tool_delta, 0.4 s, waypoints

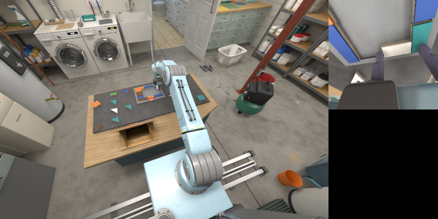R -45 703 762, 0 100 0, -31 0 95, 61. Base. Camera 744, 0 80 60, 100 0 0

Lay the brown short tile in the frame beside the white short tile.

R500497492 B500500500
